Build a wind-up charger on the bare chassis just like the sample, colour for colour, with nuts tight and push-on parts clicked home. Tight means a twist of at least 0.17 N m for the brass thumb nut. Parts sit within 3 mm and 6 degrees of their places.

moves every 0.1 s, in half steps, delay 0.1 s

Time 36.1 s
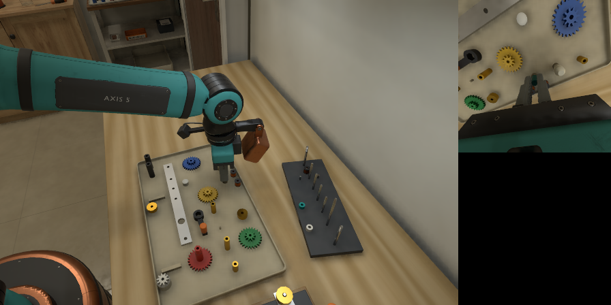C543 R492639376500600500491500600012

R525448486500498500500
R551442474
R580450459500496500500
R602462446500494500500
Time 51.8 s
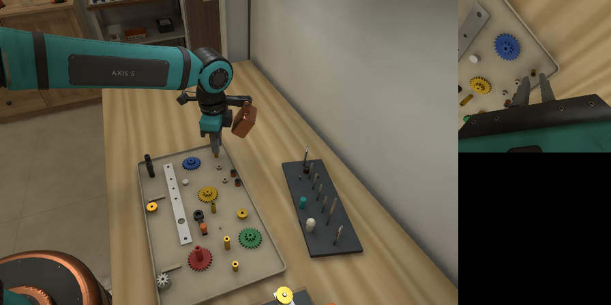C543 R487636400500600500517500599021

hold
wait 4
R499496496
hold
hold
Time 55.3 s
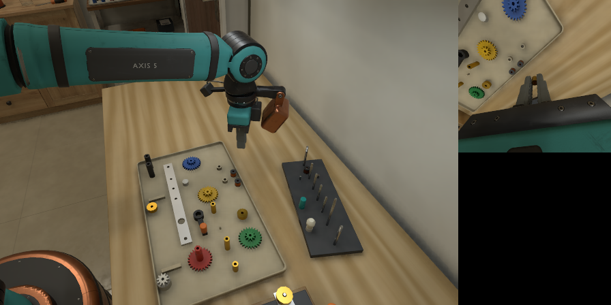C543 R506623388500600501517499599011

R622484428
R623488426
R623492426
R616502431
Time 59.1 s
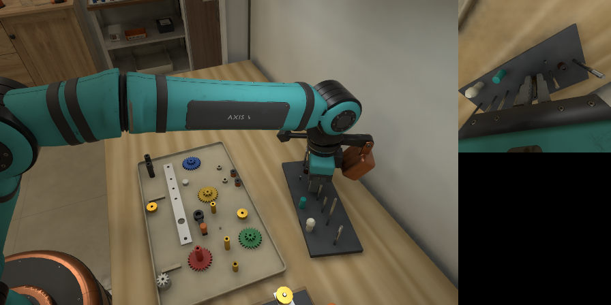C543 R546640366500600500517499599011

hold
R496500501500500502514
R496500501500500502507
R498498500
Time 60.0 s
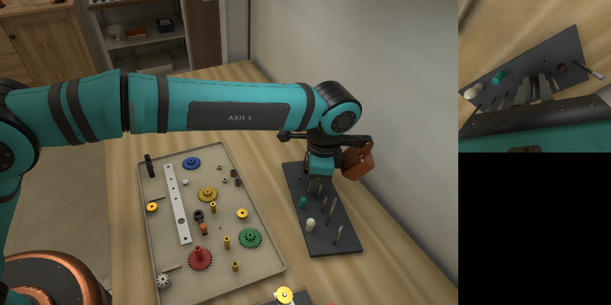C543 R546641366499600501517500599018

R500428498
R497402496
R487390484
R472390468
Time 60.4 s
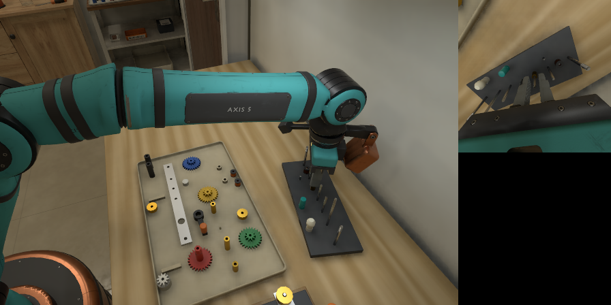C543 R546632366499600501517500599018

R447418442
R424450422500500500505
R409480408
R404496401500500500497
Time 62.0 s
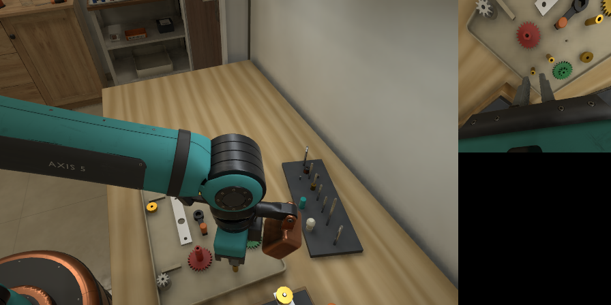C543 R498632317500600501517499599020

R496504499
hold
hold
R498508502
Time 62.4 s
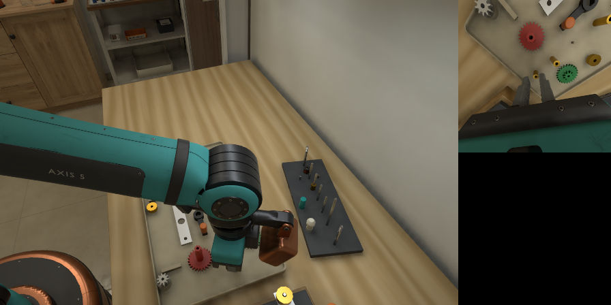C543 R497635317499600501517499599020

R498520502
R500530502
R500532500
R500526500
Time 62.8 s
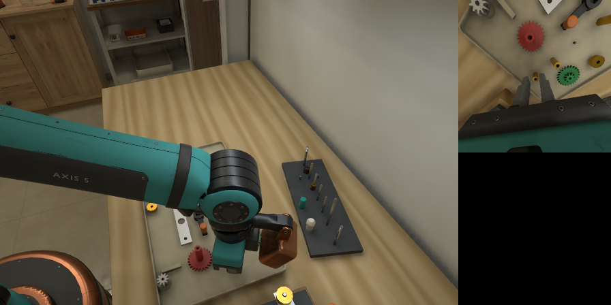C543 R497638317499600501517499599020

R500516500
R500508500
hold
hold
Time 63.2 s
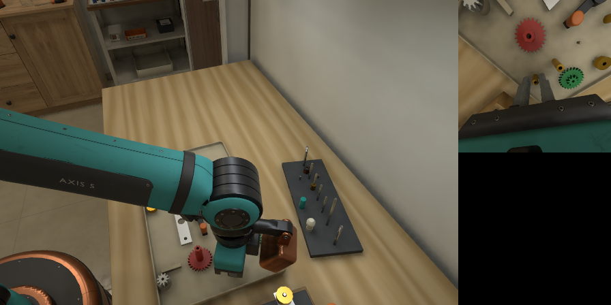C543 R498641317499600501517499599020

R498498500500500500480
hold
hold
hold
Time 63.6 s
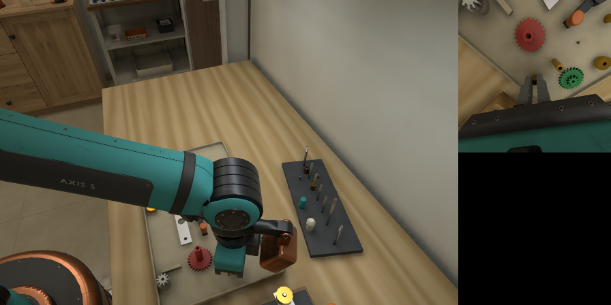C543 R498641317499600501517499599010

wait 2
R498478500
R498458502
R511432514500498498500
R527416530
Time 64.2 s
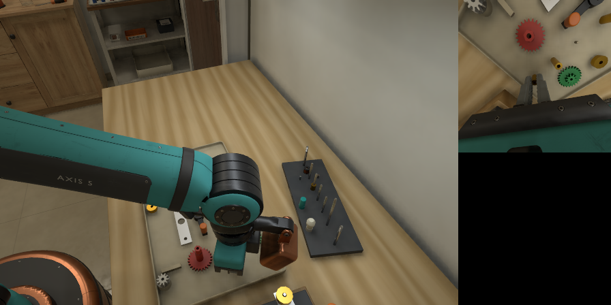C543 R498638317499600501517499599010

R557416551500496500500
R582426567500496500500
R602442581500494500500
R609456588500494500500
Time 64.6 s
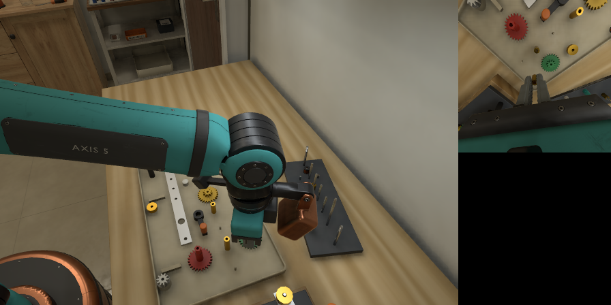C543 R507625325500600500515500599010

R611466593500494500500
R612474596500494500500
R613482596502494500500
R612490591502494500500
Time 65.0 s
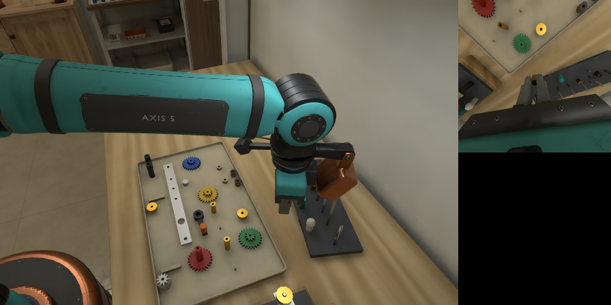C543 R525620339499600500511500599010

R608498586
R599506578500496498500
R574520561
R548528542
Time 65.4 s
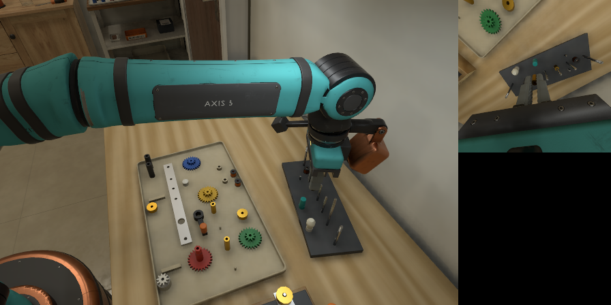C543 R544621354499600500509500600010

R524524522
hold
hold
hold
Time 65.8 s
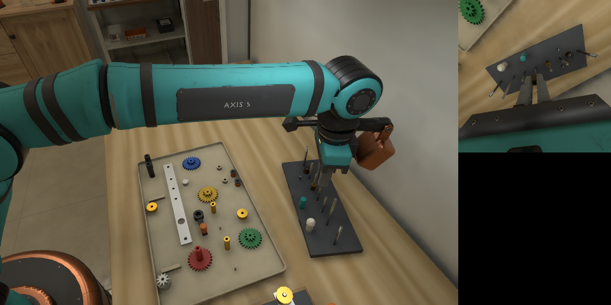C543 R547624357500600500508500600010

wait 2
R500498500
R500498502
R500500502
hold
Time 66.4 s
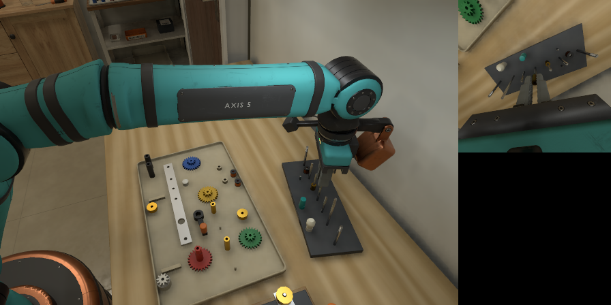C543 R547624357500600500508500600010

R498506500
R498508500
R498508500
hold
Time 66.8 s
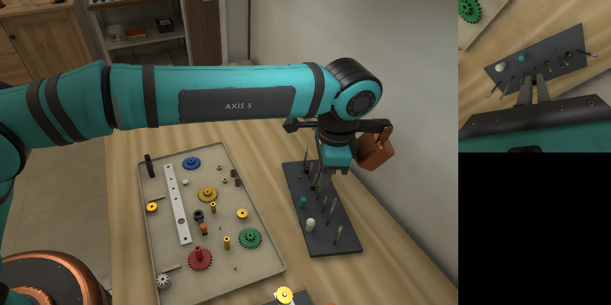C543 R547625357500600500508500600010

hold
hold
hold
R498508500
R498520500
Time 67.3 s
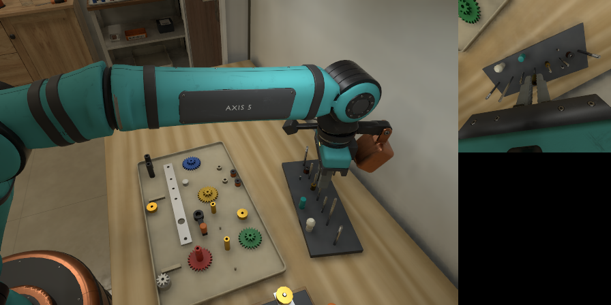C543 R547626357500600500508500600010

R498536500
R498546500
R496548500
R496544498
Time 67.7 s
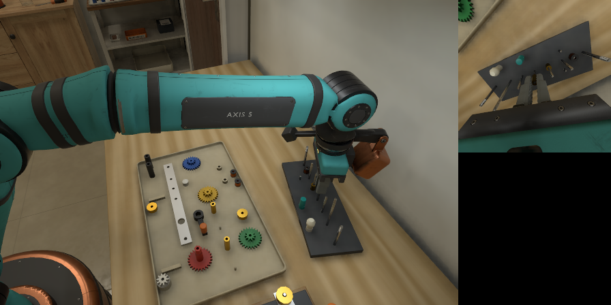C543 R547632357500600500508500600010

R496534498
R496524498
R496514498
hold
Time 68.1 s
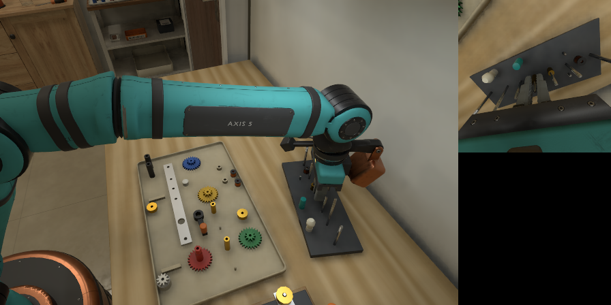C543 R547638357500600500508500600010

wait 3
R496494498
R498490498
hold
hold
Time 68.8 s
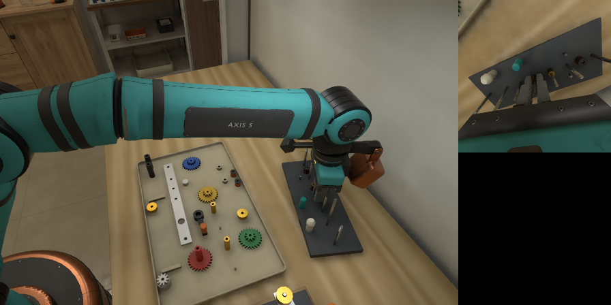C543 R547638357500600500508500600010

hold
hold
R498500498
R498504498
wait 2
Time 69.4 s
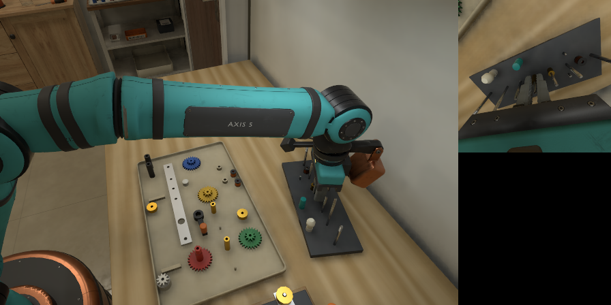C543 R547638357500600500508500600010

hold
hold
R498498498500498500514
R498498500500498500508
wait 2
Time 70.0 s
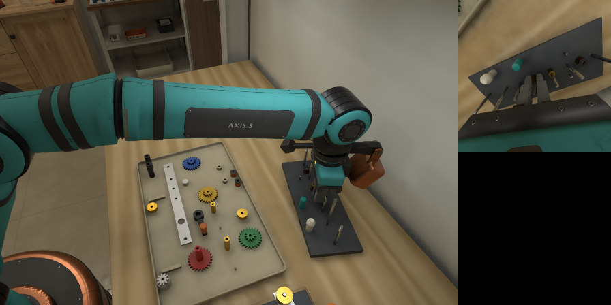C543 R547639357500600500508500600010

hold
hold
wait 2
R498482500
R498464500
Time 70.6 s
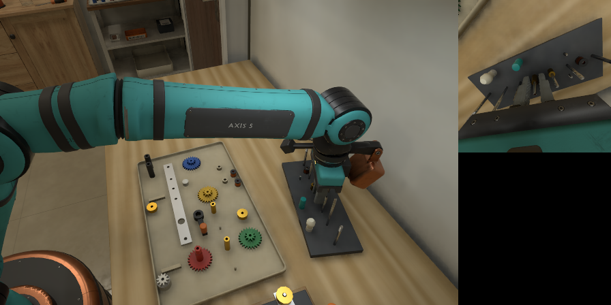C543 R547639357500600500507500600018

R498434500
R492412501
R466404501
R434412499
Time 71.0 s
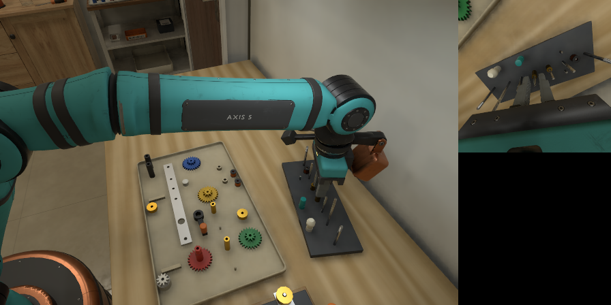C543 R547631357500600500508500600018

R401440496
R379466493500500500505
R367494490
R361508487500502500497
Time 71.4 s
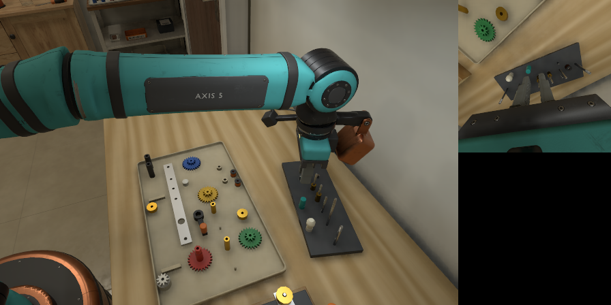C543 R534620357500600500507500600023

R360518485
R360522485
R364526485
R366528487
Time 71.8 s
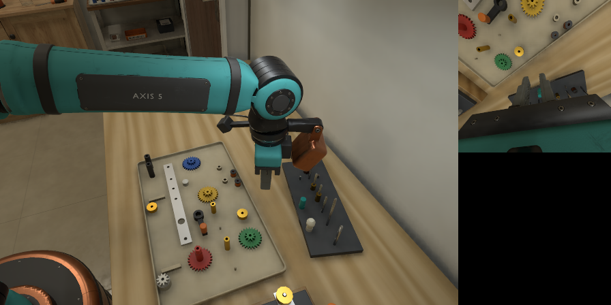C543 R510623355500600500508500600020

R377532488
R393538487
R419542491
R445540495
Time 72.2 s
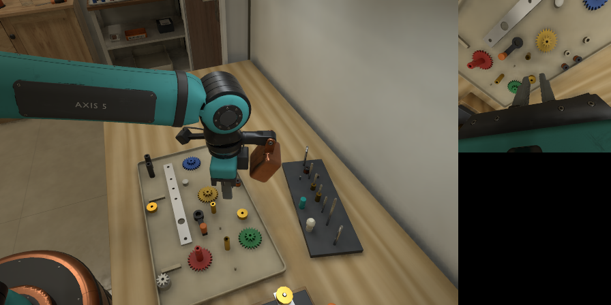C543 R493628353500600500508500600020

R470528497
hold
hold
R496500500
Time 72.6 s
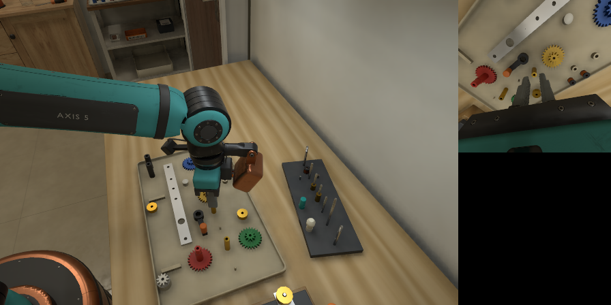C543 R486633352500600500508500600020

hold
R498498500
R498500498
R498508498
R498518498
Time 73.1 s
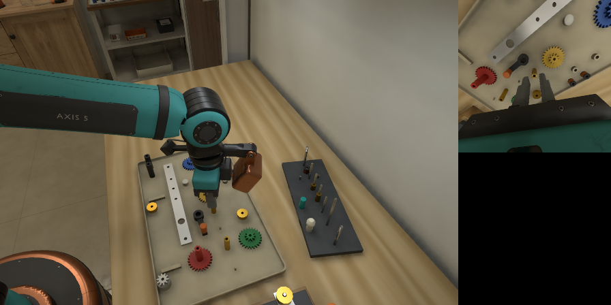C543 R486634352500600500508500600020

R498526500
R498526500
R498520500
R496514500
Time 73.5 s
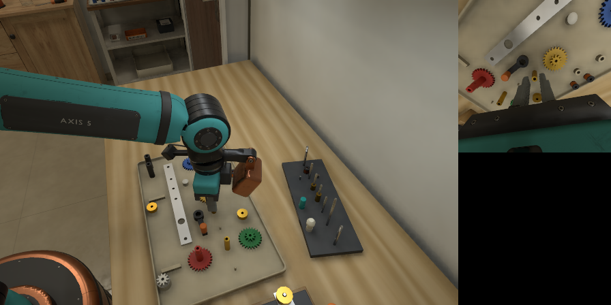C543 R486637352500600500508500600020

hold
hold
hold
R498498500500500500480
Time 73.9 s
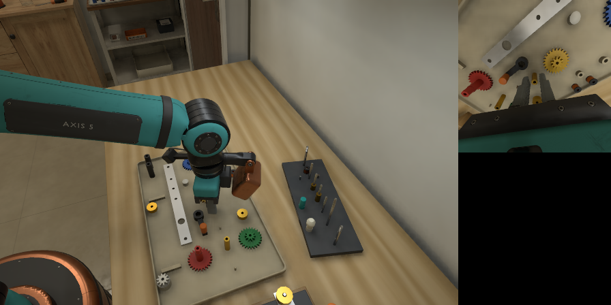C543 R486639353500600500508500600020

hold
hold
hold
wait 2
R498480498
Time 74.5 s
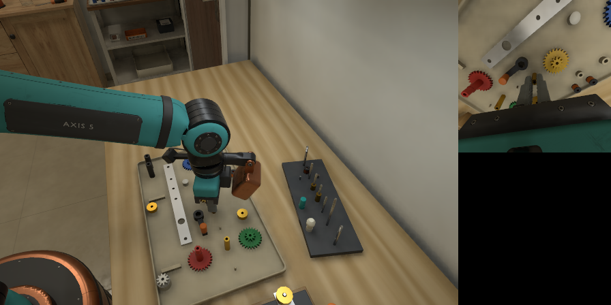C543 R486639353500600500508500600010

R502460498
R516432501
R538414501
R572414500
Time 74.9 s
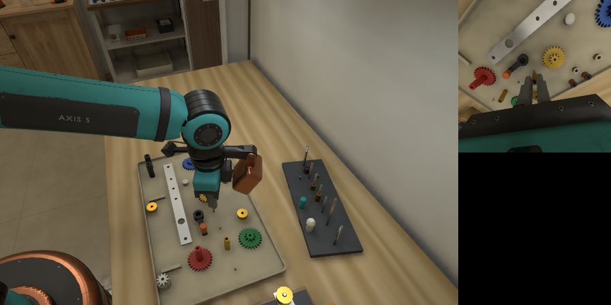C543 R487633353500600500508500600010

R602424495
R628440493
R642454492
R646466490
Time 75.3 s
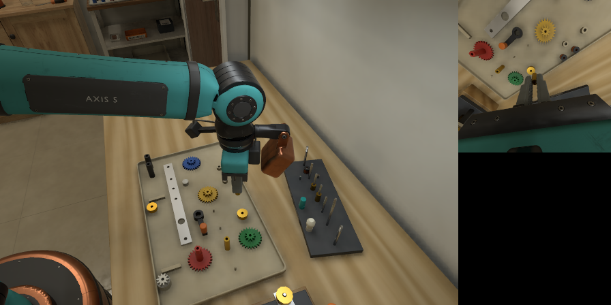C543 R503621352500600500508500600010

R643476488
R643482486
R641488488
R636498488
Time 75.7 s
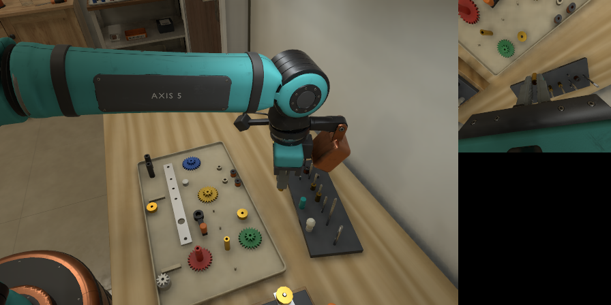C543 R526617350499600500508500600010

R626512491
R598524494
R568532496
R536524499
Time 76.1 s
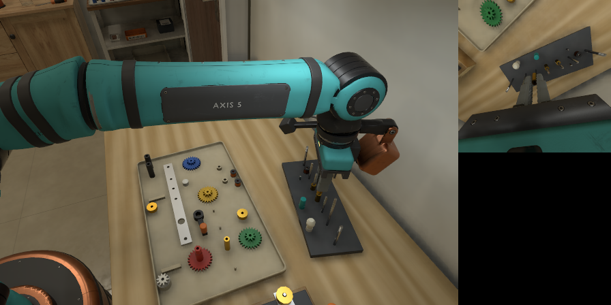C543 R545620349499600500508500600010

hold
hold
R500500500
hold
hold
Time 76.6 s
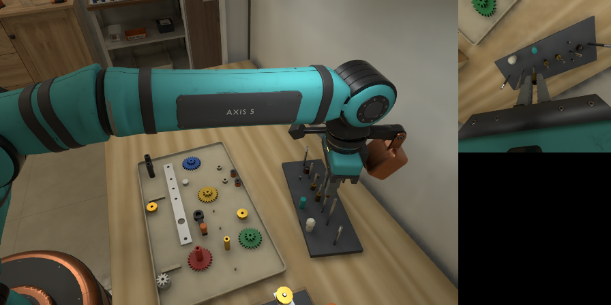C543 R549622349500600500508500600010

R496500498
R494502499
R494506499
R496510498
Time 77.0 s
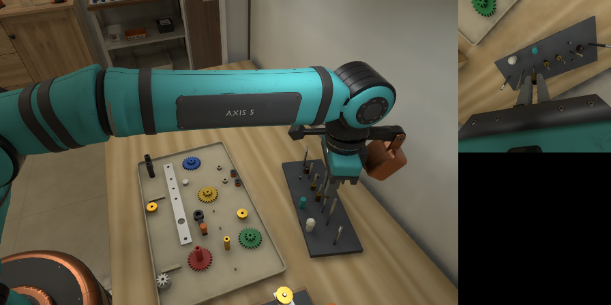C543 R548623349500600500508500600010

hold
hold
hold
R498498500
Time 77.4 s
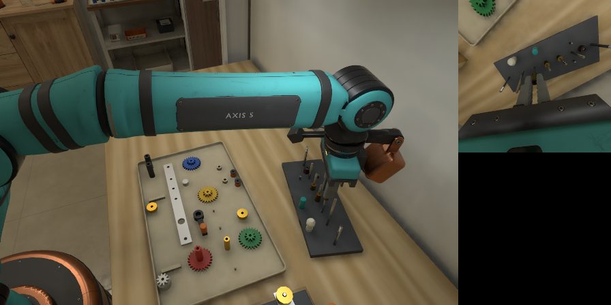C543 R548624349500600500508500600010

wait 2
R498508500
R496520500
R498536500
R500546502
R500550502
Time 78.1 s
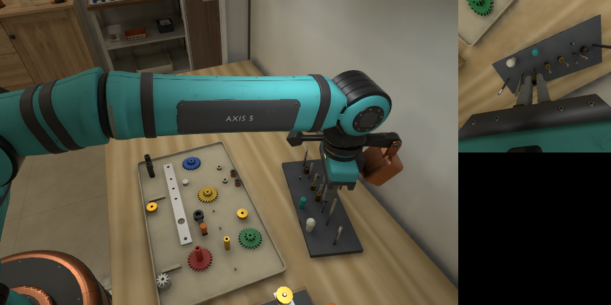C543 R548628349500600500508500600010

R500548502
R498536500502498500500
R498524500
R498512500
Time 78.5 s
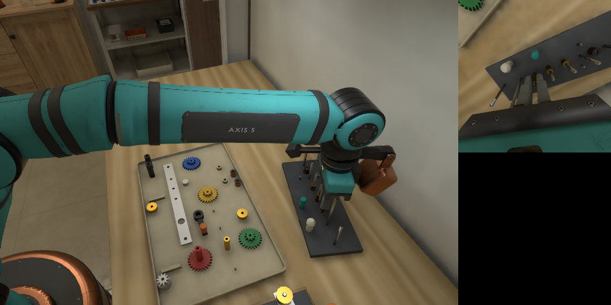C543 R548635349500600500508500600010

hold
hold
hold
R498498500500500500515
R498498500500500500508
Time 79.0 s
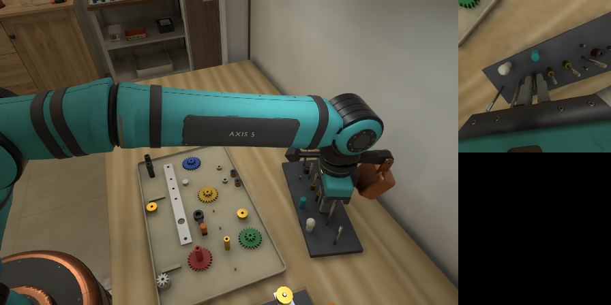C543 R548637349500600500507500600010

hold
hold
hold
hold
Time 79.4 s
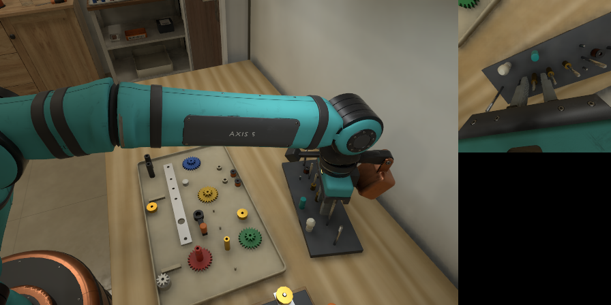C543 R548637349499600500507500600025

hold
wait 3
R498482500
R498462500
R498434500
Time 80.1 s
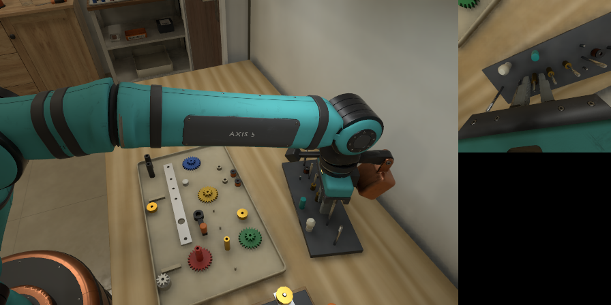C543 R548637349499600500507500600018

R494414496
R473406490
R446410480
R414434470
